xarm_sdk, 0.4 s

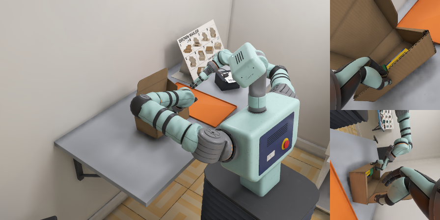R 529 -189 182, 49 34 -80, -28 93 23, 35, tips 12 15 104, 18 63 105, 4 63 105. L 496 9 73, -8 0 -100, -99 -13 8, 0, tips 12 -32 104, 18 -41 105, 4 -43 104. Base. Camera -446 940 1098, 59 -56 -59, -68 -73 0
right.set_servo_cartesian([529.1, -188.8, 181.5, 164.0, 33.8, -172.5])
right.set_gripper_position(369)
right.move_thumb(12.4, 15.5, 104.3)
right.move_index(17.7, 62.9, 105.3)
right.move_middle(3.7, 63.2, 105.0)
left.set_servo_cartesian([495.8, 9.2, 73.4, 175.6, 0.7, -82.3])
left.set_gripper_position(0)
left.move_thumb(12.2, -32.5, 103.8)
left.move_index(17.6, -40.9, 105.1)
left.move_middle(4.2, -42.8, 104.1)
base.move(0.0, 0.0, 0.0)

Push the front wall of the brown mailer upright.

right.set_servo_cartesian([529.2, -188.8, 181.4, 163.9, 33.8, -172.5])
right.set_gripper_position(367)
right.move_thumb(12.4, 16.0, 104.4)
right.move_index(17.3, 63.8, 105.3)
right.move_middle(4.0, 63.2, 105.3)
left.set_servo_cartesian([498.3, 8.3, 112.5, 158.8, 1.7, -82.7])
left.set_gripper_position(3)
left.move_thumb(17.9, -67.1, 82.5)
left.move_index(14.6, -15.3, 89.2)
left.move_middle(4.2, -32.3, 98.3)
